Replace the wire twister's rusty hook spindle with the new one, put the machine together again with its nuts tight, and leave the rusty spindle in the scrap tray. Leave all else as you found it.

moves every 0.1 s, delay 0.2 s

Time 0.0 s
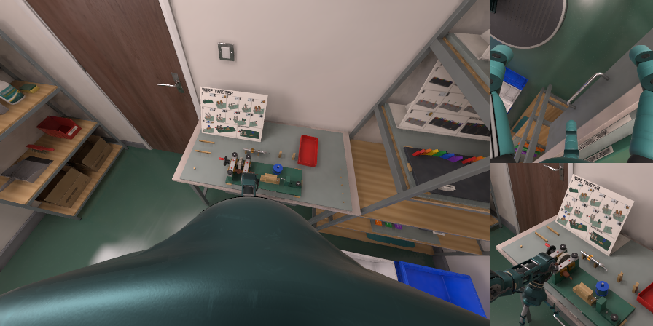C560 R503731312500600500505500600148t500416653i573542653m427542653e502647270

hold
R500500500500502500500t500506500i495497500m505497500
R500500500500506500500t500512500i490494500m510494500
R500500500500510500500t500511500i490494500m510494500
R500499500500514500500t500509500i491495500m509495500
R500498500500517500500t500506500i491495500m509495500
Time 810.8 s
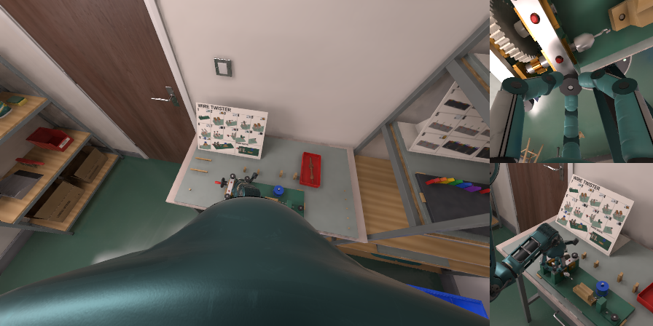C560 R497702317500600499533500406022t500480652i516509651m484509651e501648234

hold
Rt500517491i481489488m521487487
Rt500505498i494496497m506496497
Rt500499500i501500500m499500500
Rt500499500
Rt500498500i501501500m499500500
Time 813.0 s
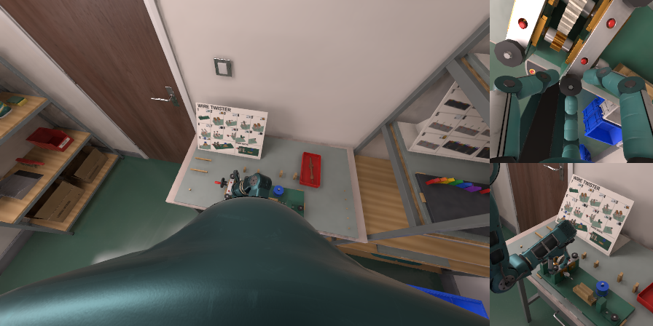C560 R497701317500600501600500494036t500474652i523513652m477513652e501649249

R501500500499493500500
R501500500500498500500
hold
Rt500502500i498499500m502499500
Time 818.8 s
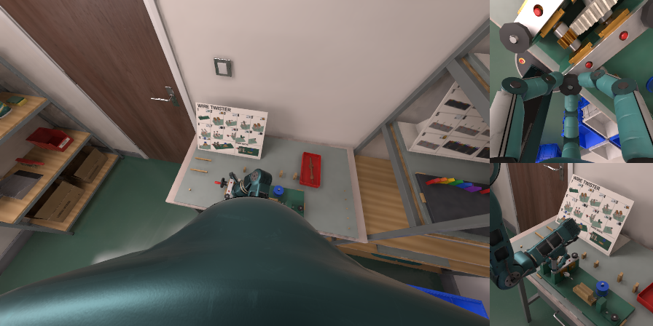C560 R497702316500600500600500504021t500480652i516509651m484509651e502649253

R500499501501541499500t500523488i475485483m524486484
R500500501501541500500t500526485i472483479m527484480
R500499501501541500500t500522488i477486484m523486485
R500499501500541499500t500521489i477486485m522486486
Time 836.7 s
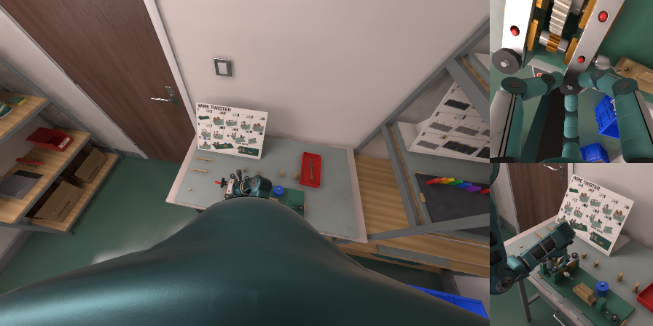C560 R497702317500600500593500464022t500480651i516509651m484509651e501649247

R500499500501541500500t500525486i472483480m528483479
R500499501501541500500t500528483i469481476m532481475
R500499501500542500500t500531480i466479471m535479471
R500499501501532500500t500532479i465479470m536478469
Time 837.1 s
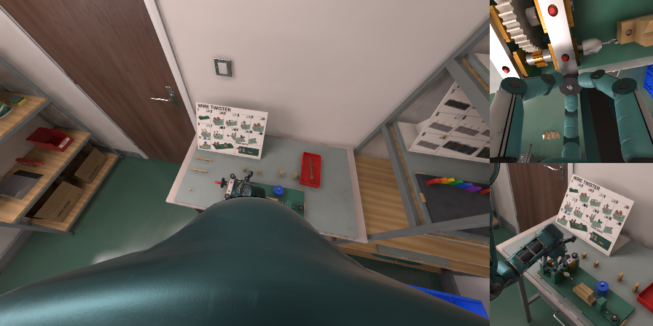C560 R497702316500600500555500417021t500480651i516509651m484509651e500648237

R500499502501516500500i465479470m536478469
Ri465479470m536478469
hold
hold
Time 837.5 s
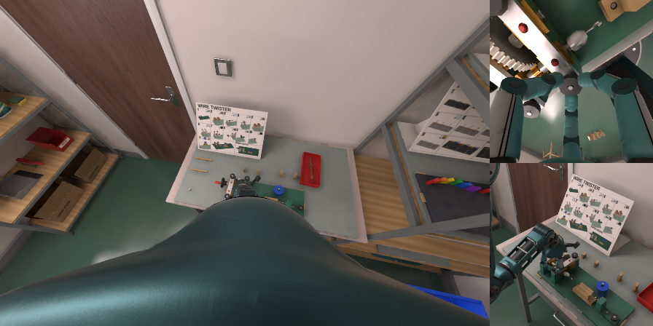C560 R497702317499600500521500402021t500480651i516509651m484509651e502648233

Rt500517491i480488487m520487487
Rt500499500i499500500m501500500
Ri501500500m499500500
Rt500499500i501501500m499500500
Rt500499499i501500499m500500499
Rt500498499i501501499m499500499
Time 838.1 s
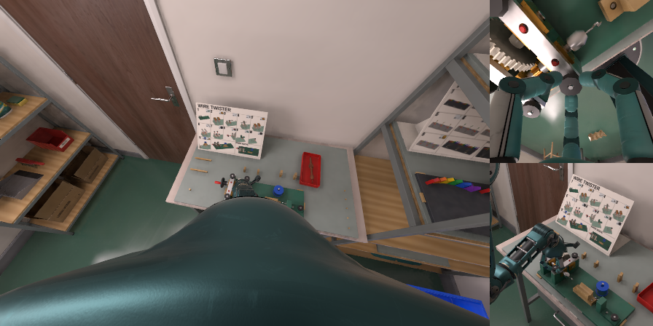C560 R497702317500600500521501402026t500478652i518510651m481511652e502648233

Rt500498500
R500500500i501501500
R500500499499489500500
R500500499499471500500
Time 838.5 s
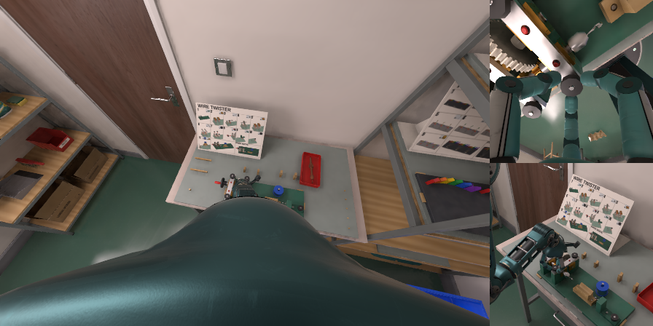C560 R497702317500600501521501402030t500476651i519511651m479512651e502648233

R501501499500458500500
R501500500500452500500t500499501i502501501m499501501
R500500501500451500500t500498501m498501501
R500500501500451500500i502501501
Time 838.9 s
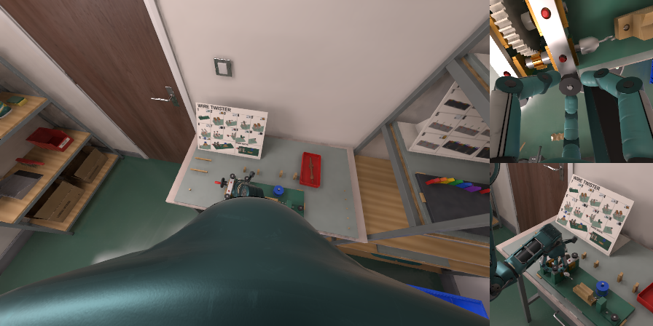C560 R497702316500600500562500421030t500476651i520511651m480512651e500648236

R500500500500451500500i502501501m498501501
R501500500499451500500t500499500
R501500500499458500500
R500500501499473500500i501501500m499501500
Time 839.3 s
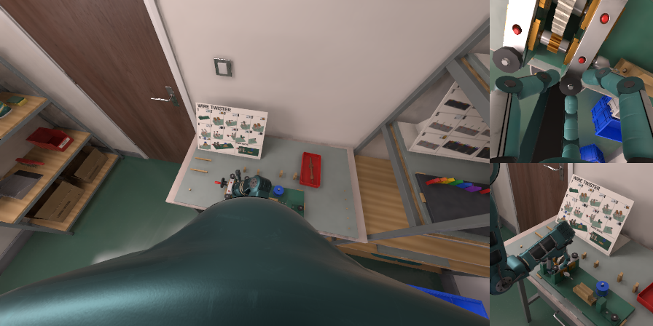C560 R497702316500600501599500484034t500474652i522513652m478513652e501649247

R499500501499487500500
R500500500499495500500
hold
hold
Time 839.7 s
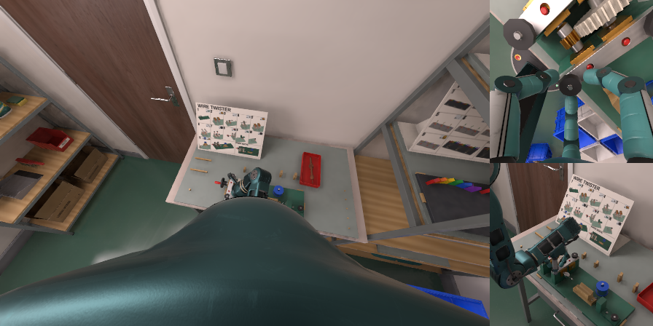C560 R497702317500600500598500519036t500474652i523513652m477513652e502649255

Rt500504500i496498500m504498500
hold
Rt500504500i496498500m504498500
Rt500504500i496498500m504498500
Rt500502499i497498499m503498499
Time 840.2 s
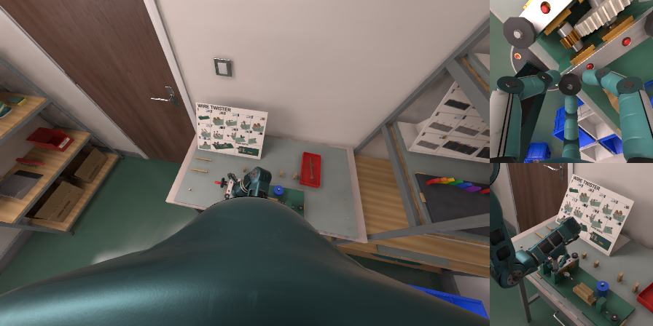C560 R497702317500600500598500519031t500476652i521512652m479512652e502649255

Rt500512494i484491491m516491491
Rt500522488i474485482m527484481
R500500500t500524487i472484480m529483479
R500500500500508500500t500524487
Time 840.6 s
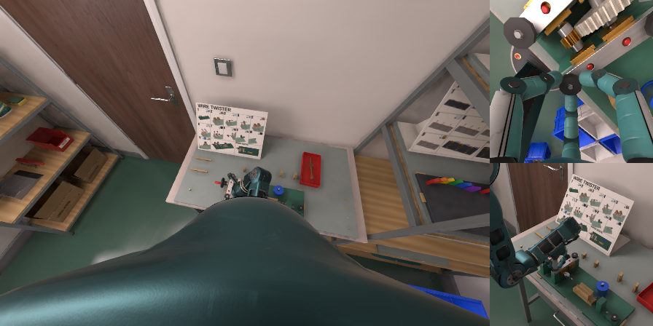C560 R497702317500600500598500519024t500479652i517510651m482510652e503649256

R500499500500524500500
R500499500500536500500
R500500500501541500500
R500500500501542500500
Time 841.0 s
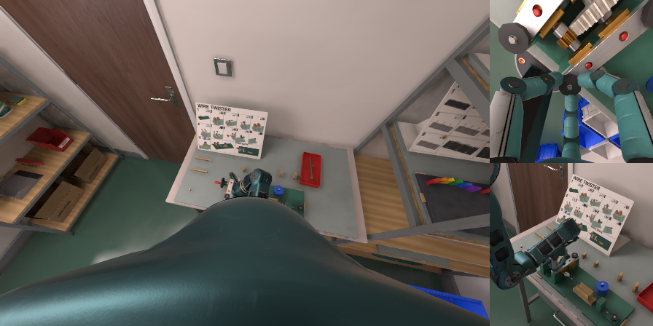C560 R497702317500600499600500503022t500479651i515509650m484510651e502649253

R500500500500541499500
R500500500500541499500t500527484i470482477m531481476
R500499501501541500500t500530481i467480473m534479472
R500499501501541500500t500527484i471482477m531481476
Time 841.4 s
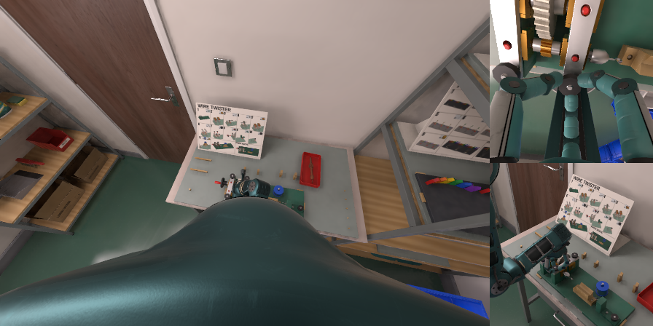C560 R497702317500600499583500445022t500479651i515509650m484510651e500649243

R500499501500541500500t500530481i467480473m534479472
R500499502501534500500t500518491i480488487m521487487
R500499502501518500500t500502499i498499499m502499499
Rt500499500i501500500m499500500
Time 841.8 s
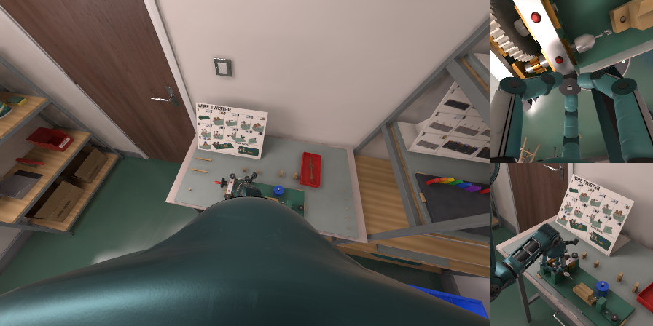C560 R497702317500600499536499407021t500480651i515509650m484509651e501648235

Rt500498500i501501500m499500500
Rt500498500i501501500m500500499
Rt500498500m500500499
Rt500499500m500500499
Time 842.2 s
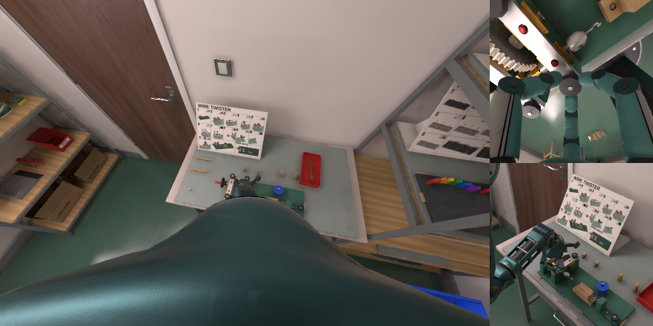C560 R497702317500600500521500402026t500478651i517510651m481511652e502648233

hold
R500500500500491500500
R500500500499473500500i500500499
R500501500499459500500m502499499
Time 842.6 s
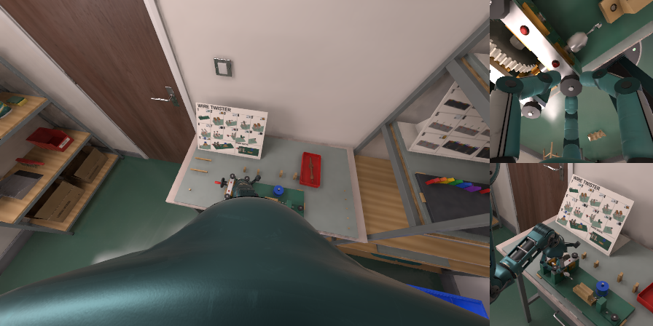C560 R497702317500600500522500403029t500476651i518511651m479512651e502648234

R500501500500453500500m501499500
R500500500500451500500
R501500500500450500500
R501500500500451500500
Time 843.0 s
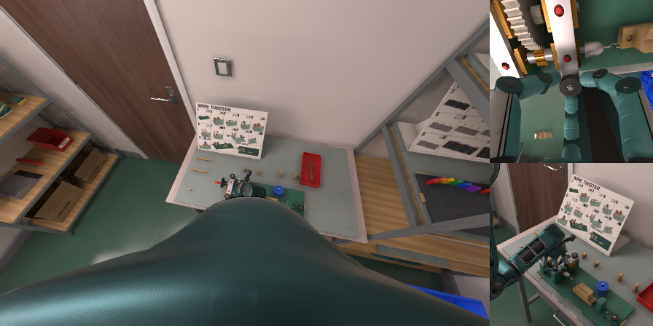C560 R497702317500600500574500432028t500476651i518510650m480511651e500649238

R500500500499451500500
R500500500499456500500
R500500500499471501500t500501500
R500500500499486500500
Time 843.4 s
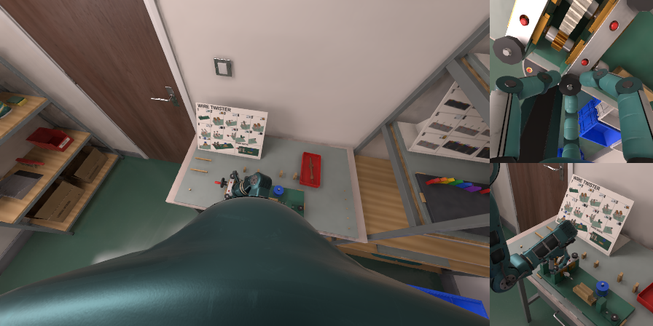C560 R497702317500600501600500499028t500476651i518511650m481511651e501649250

R500500500499494500500
hold
hold
Rt500502501i501500502m501499501
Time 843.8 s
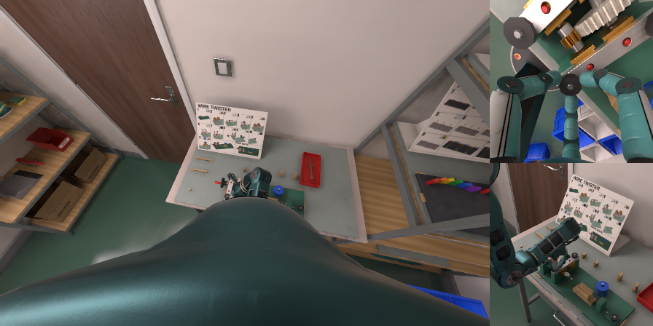C560 R497702317500600500598500520028t500477651i518511650m481511651e502649255

Ri500500502
R500500500500507500500t500503501m502499501
R500500499500523500500t500498501i497498501m499501501
R500500499500536500500t500509496i489494495m511493495
R500500500500541500500t500521489i476486484m525485484
R501500500500541499500t500531481i466480472m535480472
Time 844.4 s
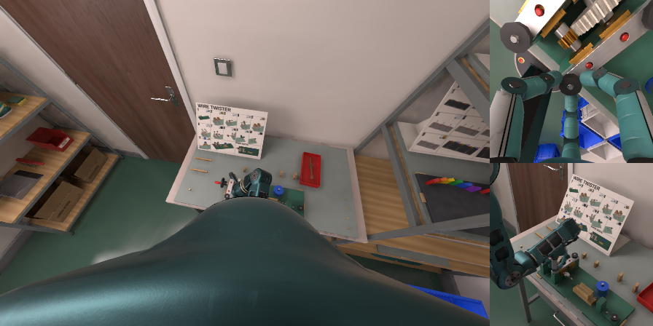C560 R497702316500600500600500505027t500477653i518511652m481511653e502649253

R501500500501541499500i467481473m533481473
R501499500501541500500t500529483i468481474m532481475
R501499501501541500500t500531480i464479469m535480470
R501499501501542499500t500532479i463478467m536479469
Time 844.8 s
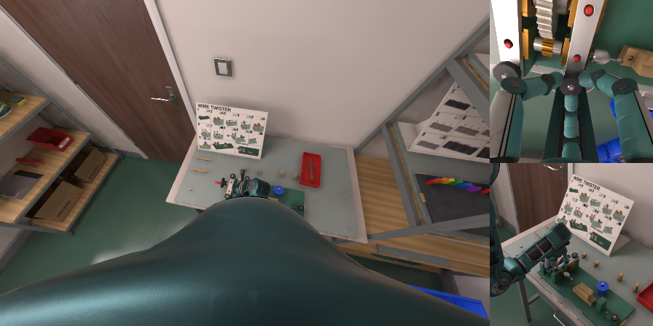C560 R497702316500600499584500446022t500480651i516509651m484509651e500649242

R501499500501542499500
R501498501501535500500m537479468
R501498501501519500500t500532479i462478466
Rt500531480i463478467m536479469
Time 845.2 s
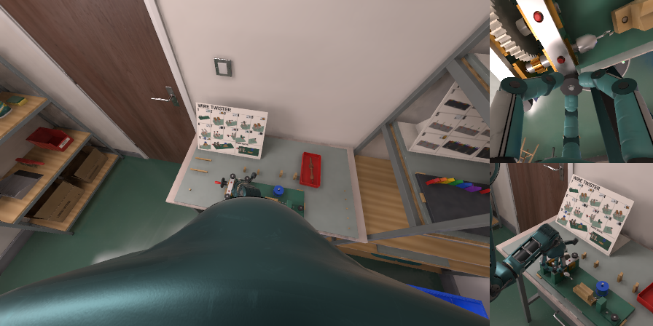C560 R497702317500600500537500407021t500481651i516509651m484509651e501648234

Ri463478468m536479470
Rt500532479i462478465m537479467
Rt500521489i474485482m525486483
Rt500504499i495497498m505497498
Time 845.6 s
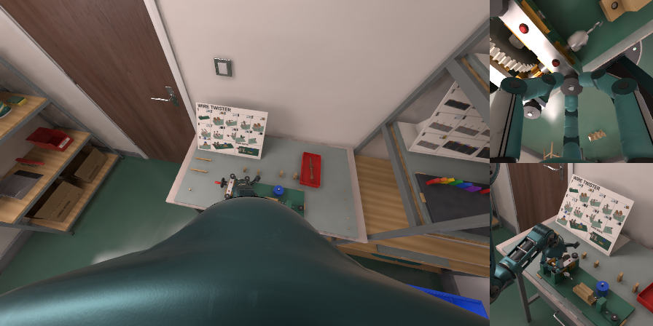C560 R497702317500600500521500402021t500481651i516510651m484509651e502648233

Rt500499500i501500500m499500500
Rt500499500
Rt500499499i501501499m499500499
Rt500498499m499500499
Ri502501500
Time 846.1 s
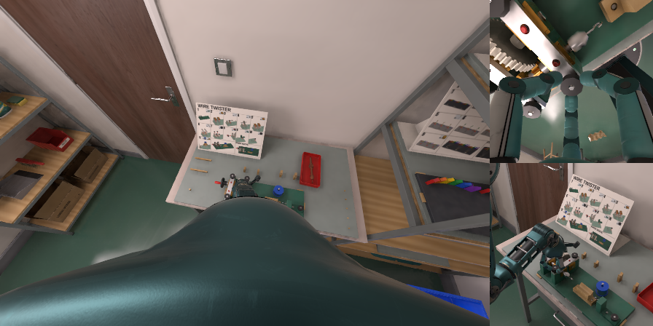C560 R497702317500600501521501402027t500478652i518511652m481511652e502648233

hold
R500500499499493500500t500501500
R501501499499475500500t500501500
R501501500499460500500
